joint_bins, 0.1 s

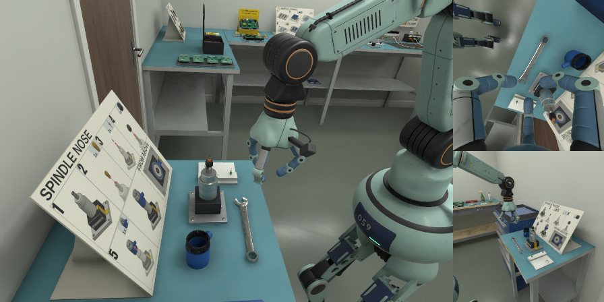R joints 5 10 99 1 62 14, 449 -33 183, 1 0 -100, 94 -33 1, 41, tips 0 -29 134, 24 14 133, -24 14 133. Torso joints 255. Camera 735 379 553, -34 -77 -54, -93 37 7

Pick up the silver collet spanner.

129 134 131 128 119 126 68 128 124 128 133 131 131 123 131 131 128
